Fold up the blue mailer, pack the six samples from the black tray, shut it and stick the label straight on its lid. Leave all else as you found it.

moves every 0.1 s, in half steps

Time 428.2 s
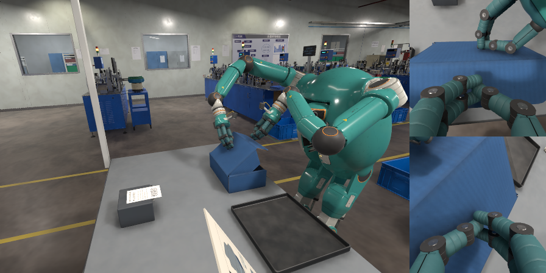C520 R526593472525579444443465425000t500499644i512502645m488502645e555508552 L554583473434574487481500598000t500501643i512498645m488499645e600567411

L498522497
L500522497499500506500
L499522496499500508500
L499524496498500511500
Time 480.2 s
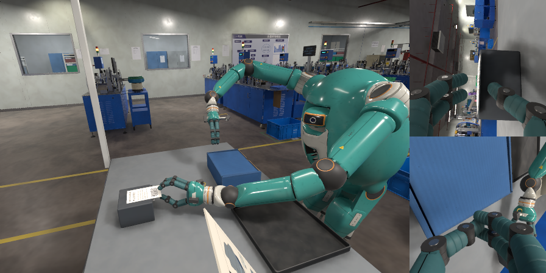C520 R510591482504577436504436423000t500500643i512503646m488503646e560513562 L462610410401500517500600500026t500522646i512479647m488479646e587582384

Rt500503499i500495498m500495498 L488502501
Rt500509495i500490495m500490495 L488502501
Rt500510495 L488500504
Rt500504498i500494497m500494497 L488500504
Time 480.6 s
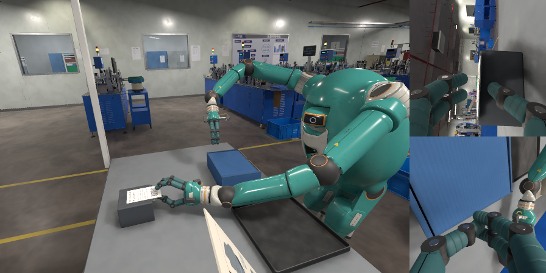C520 R510591482504577436504436423000t500501643i512502646m488502646e560513562 L459610411401499517499600500026t500522646i512479647m488479646e584580388

Rt500505498i500494497m500494497 L491502502
L494500499
Rt500505498
Rt500504498m500495497
Rt500503499i500495498m500495498
hold
Rt500503498
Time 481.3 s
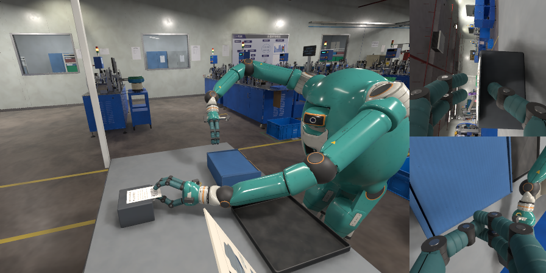C520 R510591482504577436504436423000t500499643i512503646m488503646e560513562 L458610411401500517500600500026t500522646i512479647m488479646e583579389

Rt500499500i500497499m500497499
Ri500498499m500498499
Rt500503499i500495498m500495498
Rt500505498i500494497m500494497
Rt500504498
Rt500501500i500497498m500497498
hold
Rt500502499i500496498m500496498
Rt500504498i500494497m500494497 Lt500497500i500502500m500502500
Lt500495500i500505500m500505500
Rt500504498 Lt500495500
Rt500505498 Lt500495500i500505500m500505500
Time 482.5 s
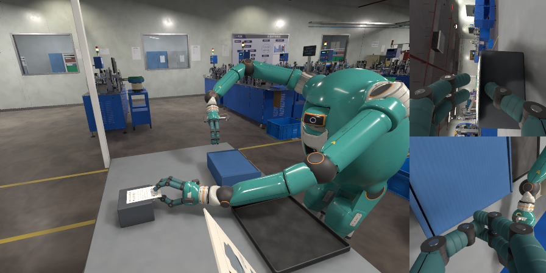C520 R510591482504577436504436423000t500500643i512503646m488503646e560513562 L458610411401500517500600500017t500517646i512483647m488483646e583579389

Ri500493497m500493497 Lt500495500i500505500m500505500
Rm500494497 Lt500495500i500505500m500505500
Rt500503499i500495498m500495498 Lt500495500i500505500m500505500
Rt500501499i500497498m500497498 Lt500495500i500505500m500505500
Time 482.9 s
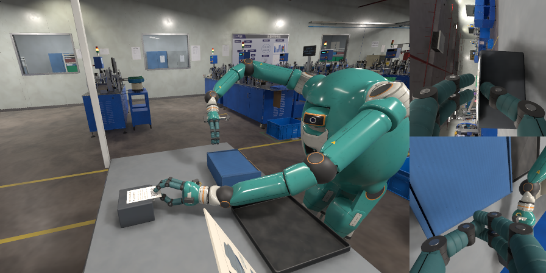C520 R510591482504577436504436423000t500500643i512503646m488503646e560513562 L458610411401500517500600500006t500511646i512489647m488489647e583579389

Rt500499500i500497499m500497499 Lt500495500i500505500m500505500
Rt500501500 Lt500495500i500505500m500505500
Rt500506497i500492496m500492496 Lt500496500i500505500m500505500
Rt500504498i500494497m500494497 Lt500498499i500502499m500501499
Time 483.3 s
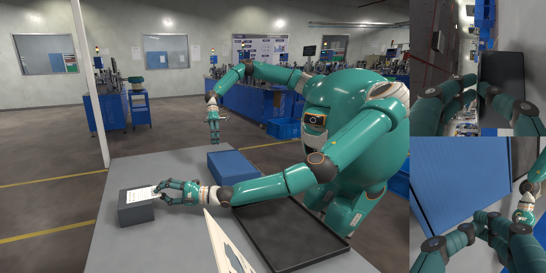C520 R510591482504577436504436423000t500500643i512502646m488502646e560513562 L458610411401500517500600500000t500508646i512492648m488492647e583580389

Rt500499500i500498498m500498498 Lt500495497i500504498m500503498
Rt500502499i500496498m500496498 Lt500492496i500506497m500505497
Rt500506497i500493496m500493496 Lt500492496i500506497
Rt500511494i500489494m500489494 Lt500491496i500507497m500506498
Rt500509495i500490495m500490495
Rt500509495i500490495m500490495
Rt500510495i500489495m500489495
Rm500490495
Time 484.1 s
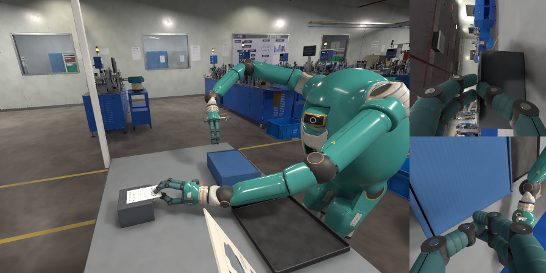C520 R510591482504577436504436423000t500501643i512502646m488502646e560513562 L458610411401500517500600500000t500506645i512493647m488493646e583579390

Rt500509495i500491495
Rt500504498i500494497m500494497
L503502500
Rt500505498
Rt500506497i500493497m500493497
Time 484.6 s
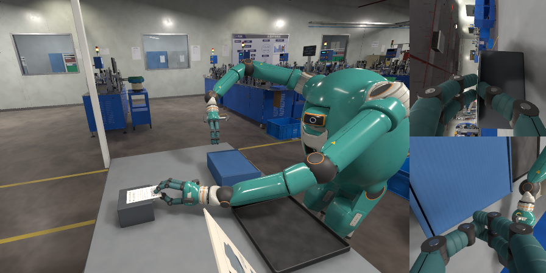C520 R510591482504577436504436423000t500501643i512502646m488502646e560513562 L458610411401500517500600500000t500506645i512493647m488493646e583580389

Rt500505497
Rt500504498i500494497m500494497
Rt500503498i500495497m500495497
Rt500504498i500494497m500494497
Rt500505498i500493497m500493497
Rt500509495i500491495m500491495
Rt500507496i500492496m500492496
Rt500504498i500494497m500494497
Rt500506497i500492496m500492496 L502498499
Rt500507496 L503496500
L503492500
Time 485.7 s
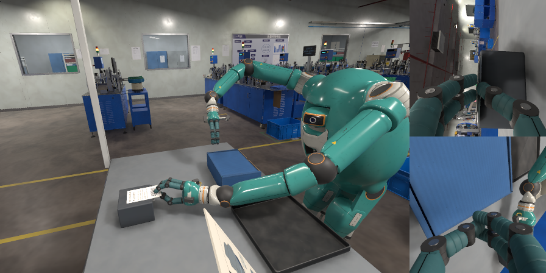C520 R510591482504577436504436423000t500501642i512502646m488502646e560513562 L458610411401500517500600500000t500506645i512493647m488493646e583580389

L504490499
Rt500508496i500491496m500491496 L504488499
L504488499
L503488500
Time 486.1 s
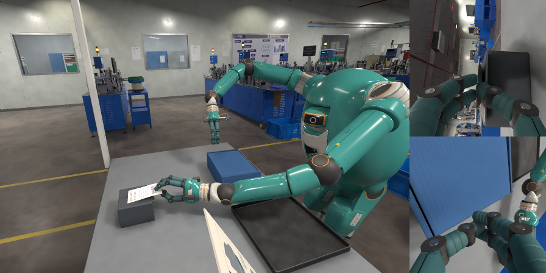C520 R511591482504577436505436423000t500501642i512502646m488502646e560513562 L459608411401500517500600500000t500506645i512493647m488493646e584580387

Rt500505498i500494497m500494497 L501488502
Rt500503499i500495498m500495498 L501488502
Rt500503499i500496498m500496498 L503488500
Rt500501499i500497498m500497498 L503490500
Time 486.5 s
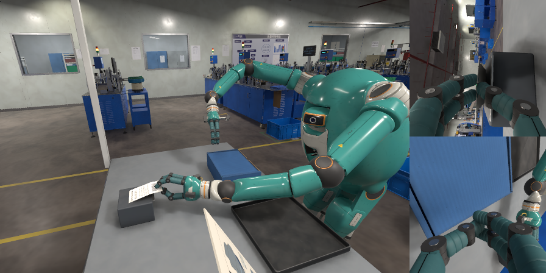C520 R510591482504577436504436423000t500500643i512502646m488502646e560513562 L459605411401500517500600500000t500506645i512493647m488493646e586580385

Rt500500501i500498499m500498499 L503488500
Rt500502499i500496498m500496498 L503488500
Rt500505498i500494497m500494497 L506490501
Rt500501500i500497499m500497499 L504490502
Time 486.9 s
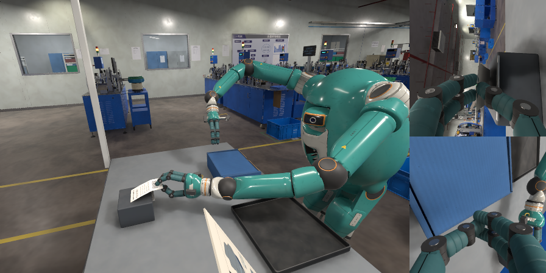C520 R510591482504577436504436423000t500500643i512502646m488502646e560513562 L460603411401500517500600500000t500506645i512493647m488493646e587581383

Rt500501499i500496498m500496498 L504490502
Rt500501500i500497498m500497498 L504486502e509508496
Rt500499501i500498499m500498499 L504488502
Rt500503498i500495497m500495497 L504490502
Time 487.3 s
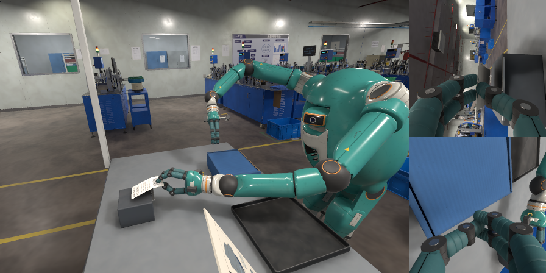C520 R510591482504577436504436423000t500500643i512503646m488503646e560513562 L461600412401500517500600500000t500506645i512493647m488493646e588582382

Rt500502499i500495498m500495498 L504490502
L503492500
Rt500506497i500492496m500492496 L503492500
Rt500504498i500494497m500494497
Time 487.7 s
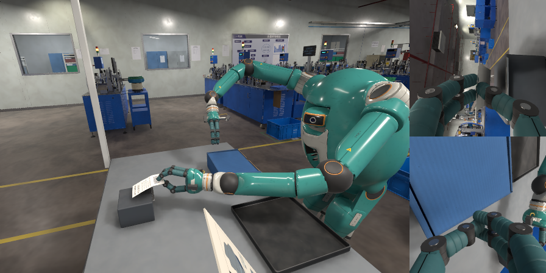C520 R510591482504577436504436423000t500500643i512502646m488502646e560513562 L462598412401500517500600500000t500506645i512493647m488493646e589581381

Rt500502499i500496498m500496498
Rt500504498i500495497m500495497
Ri500494497m500494497
Rt500505498
Rt500507497i500492496m500492496
Rt500506497i500493496m500493496
Rt500504498i500494497m500494497
hold
Rt500505498i500493497m500493497
Rt500505497
Rt500504498i500494497m500494497
Rt500502499i500496498m500496498
Rt500503498i500495497m500495497
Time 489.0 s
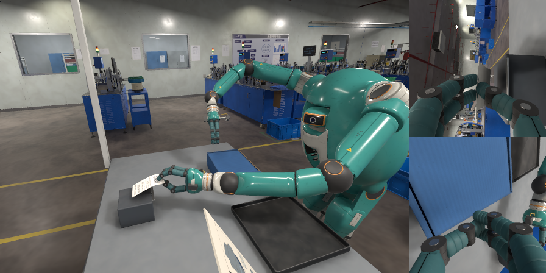C520 R510591482504577436504436423000t500500643i512502646m488502646e560513562 L462598412401500517500600500000t500506645i512493647m488493646e589581381

Rt500504498i500494497m500494497 Lt500493497m500506497
Rt500505498i500493497m500493497
Rt500508496i500491496m500491496
Rt500507497i500492496m500492496
Rt500502499i500496498m500496498
hold
Rt500501499
Rt500503498i500495497m500495497
Rt500505498i500494497m500494497
Rt500508496i500491496m500491496
Rt500509495i500490495m500490495
Rt500505498i500493497m500493497
Rt500503499i500495498m500495498
hold
Rt500501499i500497498m500497498
Rt500499501i500498499m500498499
Rt500500501
Rt500505498i500494497m500494497
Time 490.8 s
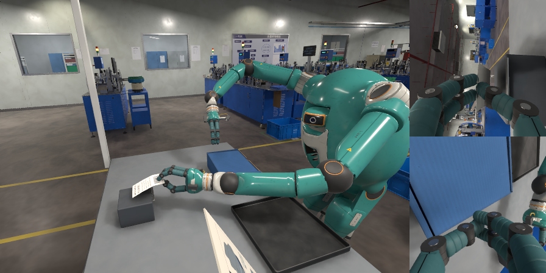C520 R510591482504577436504436423000t500501643i512502646m488502646e560513562 L462598412401500517500600500000t500506645i512493647m488493646e589581381

Rt500499500i500498499m500498499
Rt500495502i500501500m500501500
Rt500498501i500499499m500499499
Rt500503498i500495497m500495497
Rt500505498i500493497m500493497
Rt500507497i500492496m500492496
Rt500509495i500490495m500490495
Rt500504498i500495497m500495497
Rt500502499i500495498m500495498
Rt500504498i500494497m500494497
Rt500505498i500493497m500493497
Rt500504498i500494497m500494497
hold
Rt500503499i500495498m500495498
Rt500503498m500495497
Rt500503499m500495498
Rt500502499i500496498m500496498
Rt500503499i500495498m500495498
Rt500502499i500496498m500496498
hold
Rt500501500i500497498m500497498
Rt500502499i500496498m500496498
L507496502
Rt500503499i500495498m500495498 L516490508
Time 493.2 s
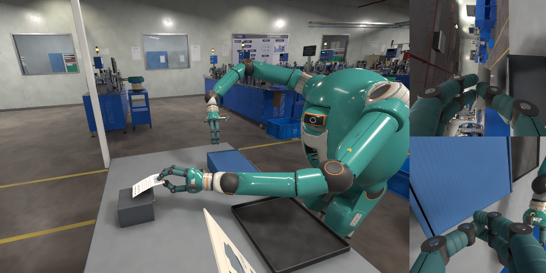C520 R510591482504577436504436423000t500500643i512502646m488502646e560513562 L462598412401500517500600500000t500506645i512493647m488493646e589581380

Rt500504498i500494497m500494497 L528484517
Rt500503498i500495497m500495497 L541480525500500497500
Rt500501499i500496498m500496498 L548478527
Rt500504498i500494497m500494497 L549480529500502497500
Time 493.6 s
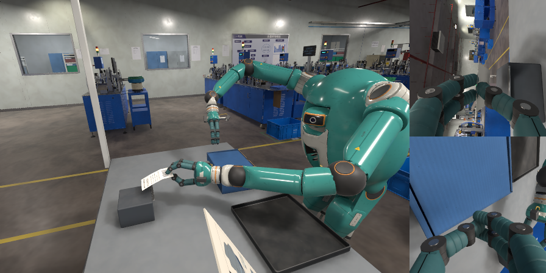C520 R510591482504577436504436423000t500500643i512502646m488502646e560513562 L470594417401501517501600500000t500506645i512493647m488493646e593578373

Rt500509495i500490495m500490495 L547484530502502496500
L545484531e510480473
Rt500508496i500492496m500492496 L545484531500502497500
Rt500507497 L544488529500502497500
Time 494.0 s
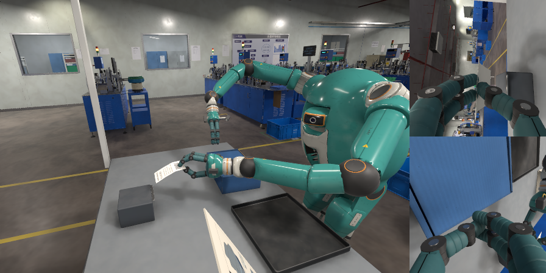C520 R510591482504577436504436423000t500501642i512501646m488501646e560513562 L480591423402503518503600501000t500506645i512493647m488493646e595575367

L547490530500502497500
Rt500505498i500494497m500494497 L548494531502502496500
Rt500503499i500495498m500495498 L548494531502502496500
Ri500496498m500496498 L547492533e504494492
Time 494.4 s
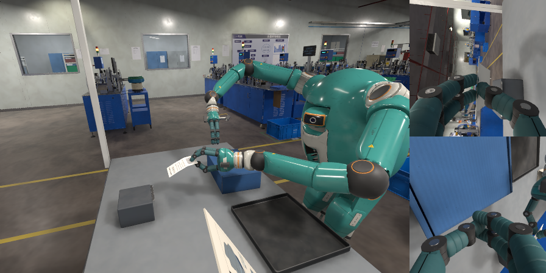C520 R510591482504577436504436423000t500501643i512502646m488502646e560513562 L491589430402506519506600502000t500506645i512493646m488493646e598574364

Rt500501499i500497498m500497498 L548494534500502497500
Rt500499500i500498499m500498499 L548494534502502496500
Rt500501499i500496498m500496498 L548496531501500494500
Rt500507497i500492496m500492496 L548494531501500494500
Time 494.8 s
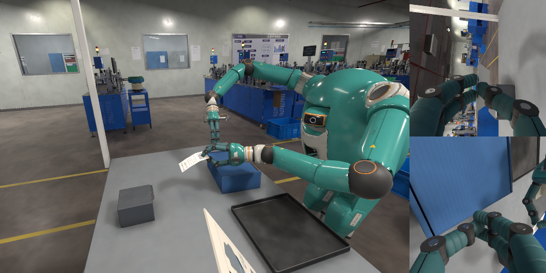C520 R510591482504577436504436423000t500500643i512502646m488502646e560513562 L501588437402509520509600502000t500506645i512493646m488493646e598574363

Rt500509495i500490495m500490495 L547496533502502496500e501502502
Rt500507497i500492496m500492496 L548498534500502497500
R500500500t500504498i500494497m500494497 L546496535500502497500
L545498537502502496500
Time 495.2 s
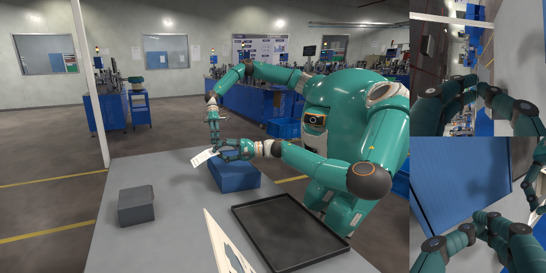C520 R510591482504577436504436423000t500501643i512502646m488502646e560513562 L512587444403511521512599503000t500506645i512493646m488493646e599576364

Rt500504498i500495497m500495497 L542498536502502496500
L542498536502502496500e492512516
Ri500494497m500494497 L543500538e490512520
Rt500507496i500492496m500492496 L545500541500500497500
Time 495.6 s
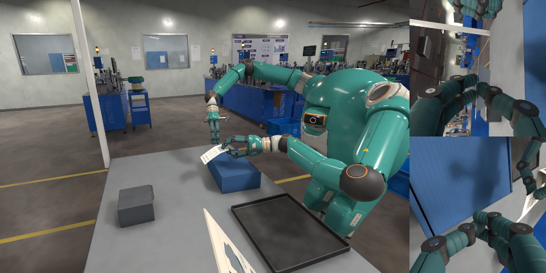C520 R510591482504577436504436423000t500501642i512502646m488502646e560513562 L521587452403514522515599504000t500506645i512493646m488493646e598579367

L544504542501500494500
Ri500491496m500491496 L543508545501502494500
Rt500508496 L539510546
L536512545500502497500
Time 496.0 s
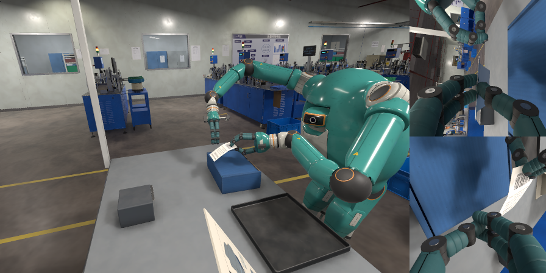C520 R510591482504577436504436423000t500501642i512502646m488502646e560513562 L530588462404516523518598504000t500506645i512493646m488493646e596585374

Rt500505498i500493497m500493497 L529514546e491524542
Rt500503499i500495498m500495498 L523516545500500497500e489520543
Rt500502499i500496498m500496498 L512516536e493518535
Rt500501500i500498499m500498499 L505518526
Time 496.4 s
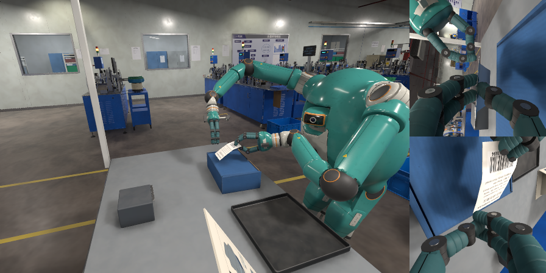C520 R510591483504577436504436423000t500501643i512502646m488502646e560513562 L535592471405518524520598504000t500506645i512493646m488493646e595590383

Rt500499500 L501514514
Rt500501500i500497498m500497498
hold
Rt500503498i500495497m500495497
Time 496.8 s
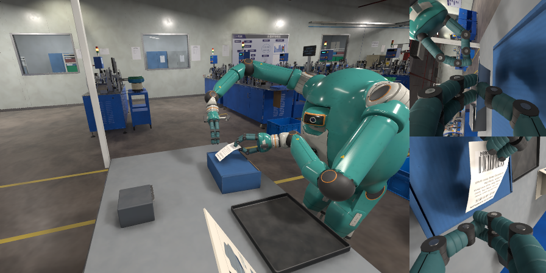C520 R510591482504577436504436423000t500500643i512502646m488502646e560513562 L536593473405518524520598504000t500506645i512493646m488493646e595591385

Rt500503498
Rt500505498i500493497m500493497
Rt500510495i500490495m500490495
Rt500509495
Rt500503498i500494497m500494497
Rt500503499i500495498m500495498
Rt500504498i500494497m500494497
Rt500506497i500493496m500493496
Rt500503499i500495498m500495498
Rt500504498i500494497m500494497
Rt500505498
Rt500502499i500496498m500496498
hold
hold
Rt500503499i500495498m500495498
Rt500503498i500495497m500495497
Rt500503499i500495498m500495498
Rt500502499i500496498m500496498
Rt500504498i500494497m500494497
Rt500502499i500495498m500495498
Rt500503499
Ri500495497m500495497
Rt500501500i500497498m500497498
Rt500499501i500498499m500498499
Rt500502499i500496498m500496498
Ri500495498m500495498
Rt500501499i500496498m500496498
Rt500502499
Rt500503499i500495498m500495498
Rt500504498i500494497m500494497
hold
Rt500501499i500496498m500496498
Rt500503499i500495498m500495498
Rt500504498i500494497m500494497
Rt500505498i500493497m500493497
Rt500502499i500496498m500496498
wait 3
Lm500505498
Rt500503499
hold
hold
Rt500501499
Rt500501499i500497498m500497498
Ri500496498m500496498
Rt500506497i500493496m500493496
Rt500509495i500490495m500490495
hold
hold
Rt500508496i500491496m500491496
hold
Rt500507496i500492496m500492496
Rt500504498i500495497m500495497
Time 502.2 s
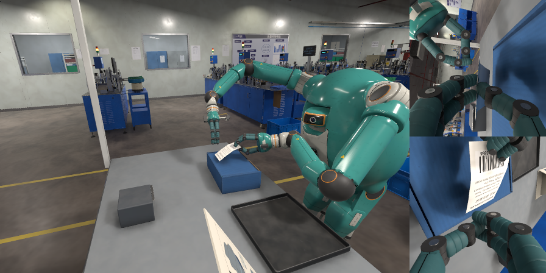C520 R510591482504577436504436423000t500501642i512501646m488501646e560513562 L536593473405518524520598504000t500506645i512493646m488493646e595591385

R502502499500498500500t500503499i500495498m500496498 L500506500502500499500
Rt500505498i500495497m500495497 L500510500
R502502496500498500500i500494497m500494497 L498512501
R502502493500496500500t500503499i500495498m500495498 L498510501500502497500
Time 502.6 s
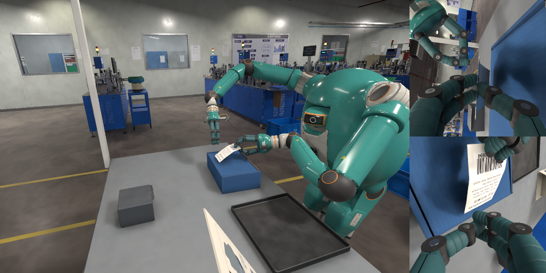C520 R511591482505577436505436424000t500501643i512502646m488502646e560513562 L535595473405518524520598505000t500506645i512493646m488493646e596592385

R502504493500496500500 L498512501
R504504495500496500500t500502499i500496498m500496498 L500512500
R504504495500496500500t500499501i500499499m500499499 L500510500500500497500
R504506492500496500500 L500506500501500494500
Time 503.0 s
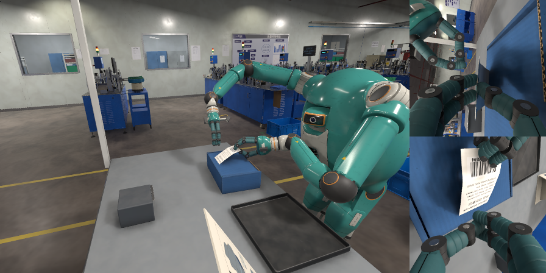C520 R512592481507577436508436424000t500501643i512502646m488502646e559514561 L535597473405520525522597505000t500506645i512493646m488493646e596592384

R503506490500494500500t500501500i500497498m500497498 L500504500502500493500
R503506490 L503502500502500493500
R503506490498496501500 L503502500502500493500
R506506491t500501499i500496498m500496498 L501500502502500493500
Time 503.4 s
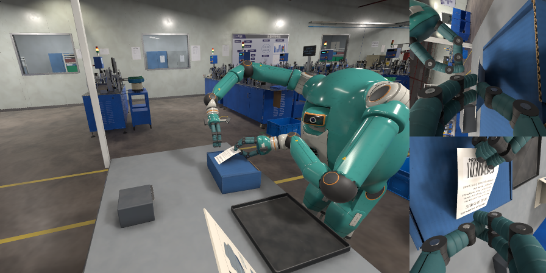C520 R512594479509577436510436424000t500501643i512502646m488502646e558515559 L536598473406524525526596506000t500506645i512493646m488493646e596592384

R504506492500498500500 L501502502502500493500
R504506492t500502499i500495498m500495498 L503500500501500494500e493494500
R504506492t500506497i500492496m500492496 L503502500501500494500
R506506491 L503500500501500494500
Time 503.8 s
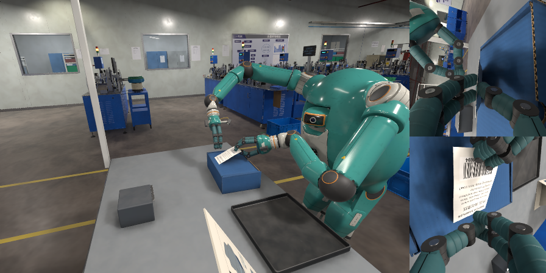C520 R513595477509577436511436424000t500501642i512502646m488502646e558516558 L536599473408528525531595508000t500506645i512493646m488493646e595592385

R506506491t500504498i500494497m500494497 L501500502501500494500
R506506491t500504498 L500500500501500494500
R504508492i500494497m500494497 L500502500501500494500
R503508490 L502502499501500494500
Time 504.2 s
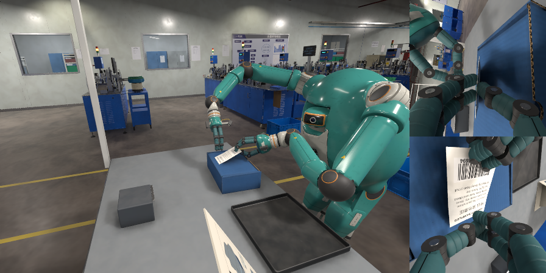C520 R514596475509577436512436424000t500501642i512502646m488502646e557516557 L536599473409532526535593508000t500506645i512493646m488493646e595591385

R503506490 L502504499501500494500
R504506492 L500502500501500494500
R504506492 L500502500501500494500
R502508493 L500504500502500493500
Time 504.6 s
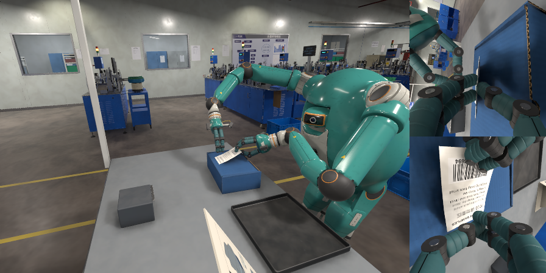C520 R515598473509577436511436424000t500501642i512502646m488502646e557517556 L537599473410536526539592509000t500506645i512493646m488493646e595591385

R502508493 L500504500
R504508492 L500504500501500494500
R504508492 L500502500501500494500
R502508493 L501502502502500493500
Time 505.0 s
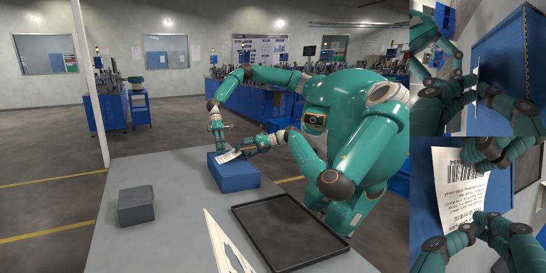C520 R516600471509577436511436424000t500501642i512502646m488502646e556518555 L537600473412539526543590510000t500506645i512493646m488493646e595591385

R502508493 L501504502502500493500
R502508493
R504508495 L500504500500500497500
L500504500500500497500
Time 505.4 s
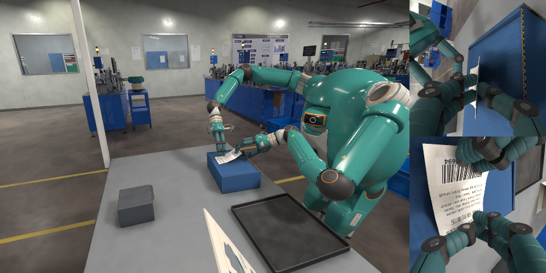C520 R516601470509576436511436424000t500501642i512502646m488502646e556519554 L537601474413542527546588511000t500506645i512493646m488493646e594591385

hold
R500500500
hold
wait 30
R499502498
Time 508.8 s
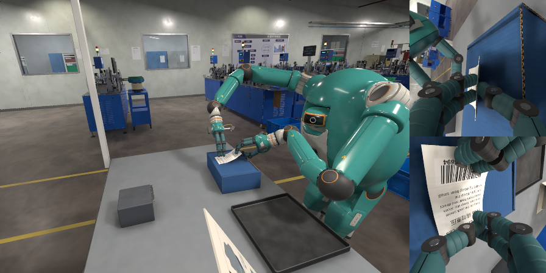C520 R516601470509577436511436424000t500501642i512502646m488502646e556519554 L537601474414543527547588511000t500506645i512493646m488493646e594591385

hold
R500506500
R500508500
R500510500
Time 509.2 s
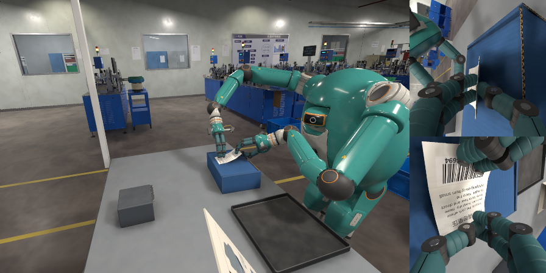C520 R516603470509576436511436424000t500501642i512502646m488502646e555520554 L537601474414543527547588511000t500506645i512493646m488493646e594591385

R499510498
R500510500
R500510500
R500512500
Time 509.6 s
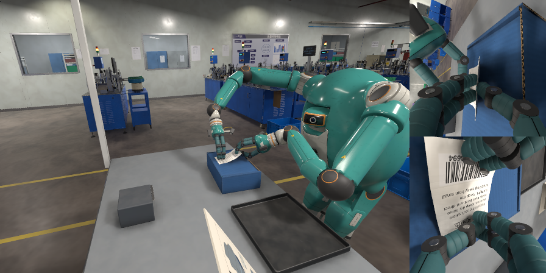C520 R516605470509576436512436424000t500501642i512502646m488502646e555521553 L537601474414543527547588511000t500506645i512493646m488493646e594591385

R500512500
R500510500
R500510500
R500510500
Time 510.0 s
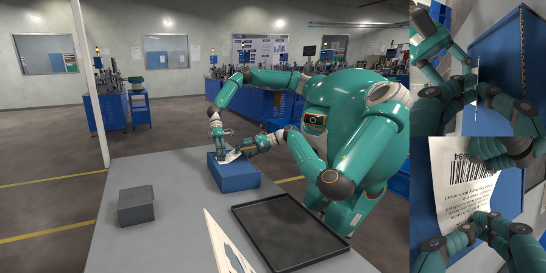C520 R516607470509576436512435425000t500501642i512502646m488502646e555523553 L537601474414543527547588511000t500506645i512493646m488493646e594591385

R500510500t500515491i500485492m500485492
R500510500502500499500t500512494i500488494m500487494
Rt500507497i500492496m500491496
Rt500502499i500495498m500494498
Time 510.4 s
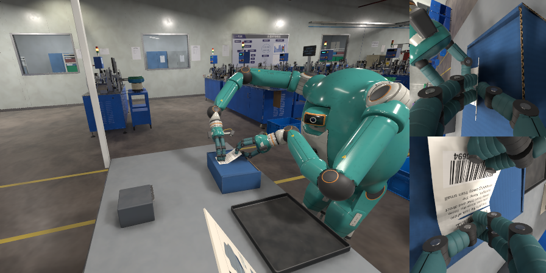C520 R516607470509576436512435425000t500502642i512502646m488502645e555523553 L537602474414543527547588511000t500506645i512493646m488493646e595591385

Rt500499500i500498499m500497499 L500498500t500492496i500507497m500504499
hold
Rm500496499
Rt500500501
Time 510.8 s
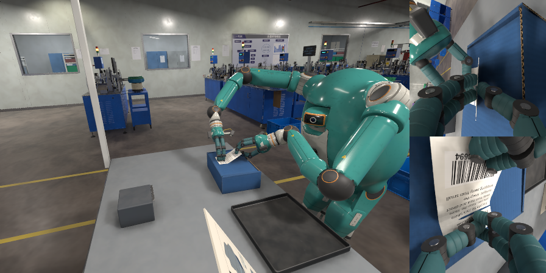C520 R516607470509576436511435425000t500501642i512502646m488503646e555523553 L537601474414543527547588511000t500506645i512493646m488493647e595591385

hold
hold
hold
hold
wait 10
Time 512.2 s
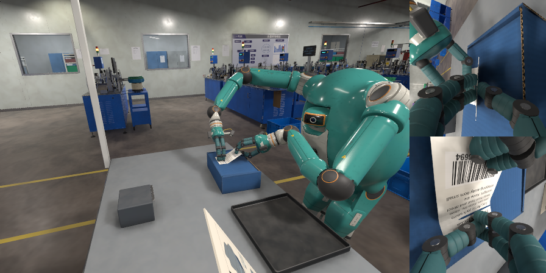C520 R516607470509576436512435424000t500501643i512503646m488503646e555523553 L537601474414543527547588511000t500506645i512493646m488493647e594591385

hold
hold
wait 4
Lm500505497
hold
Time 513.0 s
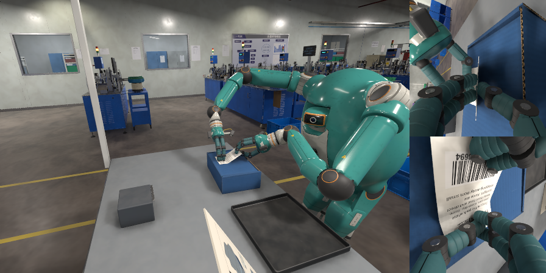C520 R516607470509576436511435424000t500501643i512503646m488503646e555523553 L537601474414543527547588511000t500506645i512493646m488493646e594591385

hold
hold
hold
hold
hold
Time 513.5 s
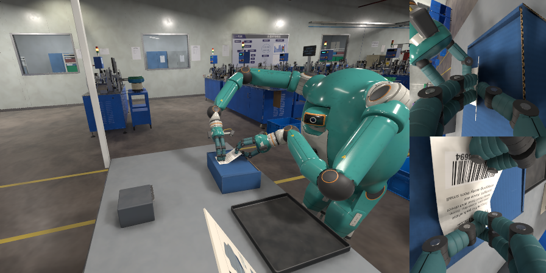C520 R516607470509576436511435424000t500501643i512503646m488503646e555523553 L537601474414543527547588511000t500506645i512493646m488493646e594591385

hold
hold
hold
R502506499
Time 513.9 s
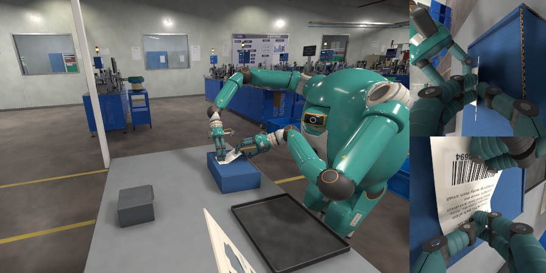C520 R516607470509576436511435424000t500501643i512503646m488503646e555523553 L537601474414543527547588511000t500506645i512493646m488493646e594591385

R502500499
R502492499
R502486499
R504480502t500494502i500501500m500501500
